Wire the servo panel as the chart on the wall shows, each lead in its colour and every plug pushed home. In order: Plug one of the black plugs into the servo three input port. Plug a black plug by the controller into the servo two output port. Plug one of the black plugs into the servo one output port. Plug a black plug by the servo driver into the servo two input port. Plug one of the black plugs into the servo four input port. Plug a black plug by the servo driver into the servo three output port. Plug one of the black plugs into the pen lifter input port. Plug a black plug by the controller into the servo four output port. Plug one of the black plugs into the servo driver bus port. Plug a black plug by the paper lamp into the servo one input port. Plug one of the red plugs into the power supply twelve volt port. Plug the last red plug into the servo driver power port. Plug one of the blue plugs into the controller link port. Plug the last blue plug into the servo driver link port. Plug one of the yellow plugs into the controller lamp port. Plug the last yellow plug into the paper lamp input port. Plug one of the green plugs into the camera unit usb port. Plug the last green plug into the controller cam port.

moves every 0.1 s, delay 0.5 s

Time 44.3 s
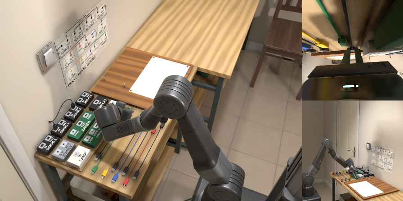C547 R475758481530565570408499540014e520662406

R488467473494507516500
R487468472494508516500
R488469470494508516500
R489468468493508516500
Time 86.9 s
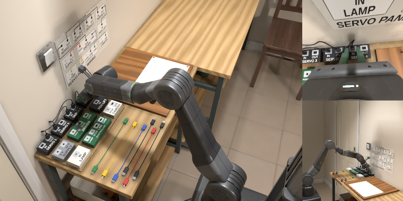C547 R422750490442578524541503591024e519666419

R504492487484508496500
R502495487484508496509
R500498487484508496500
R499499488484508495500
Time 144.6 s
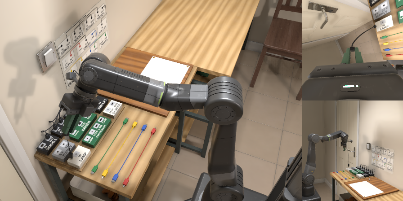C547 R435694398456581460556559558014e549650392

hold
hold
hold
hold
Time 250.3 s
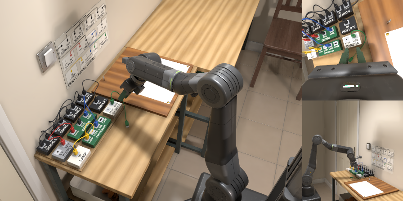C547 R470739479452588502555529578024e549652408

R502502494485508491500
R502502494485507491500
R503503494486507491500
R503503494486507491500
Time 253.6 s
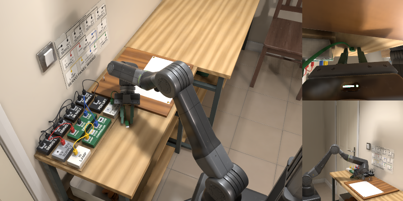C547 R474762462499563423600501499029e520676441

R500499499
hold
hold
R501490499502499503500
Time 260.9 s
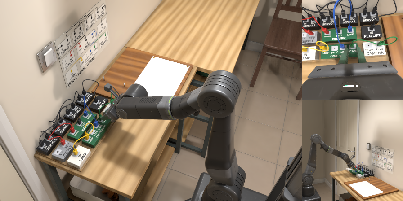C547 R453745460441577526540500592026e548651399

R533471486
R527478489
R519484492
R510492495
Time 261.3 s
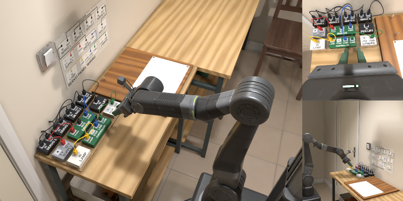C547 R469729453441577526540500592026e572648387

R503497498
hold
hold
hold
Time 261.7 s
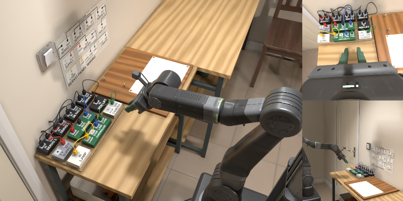C547 R481718448441577526540500592026e587649380

hold
hold
R499501501
hold
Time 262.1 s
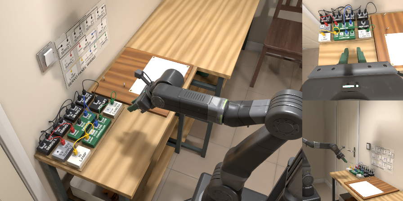C547 R482718447442577526540500592026e588650379

hold
hold
hold
hold
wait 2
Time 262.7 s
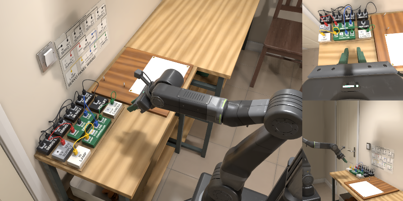C547 R481718448442577526540500592026e588650380

hold
hold
hold
hold
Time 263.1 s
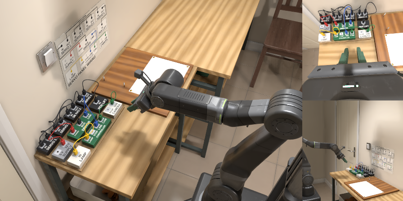C547 R481718448442577526540500592026e588650380

hold
hold
hold
hold
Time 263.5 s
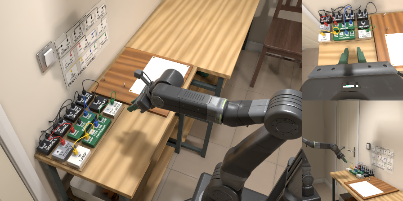C547 R481718448442577526540500592026e588650380

done
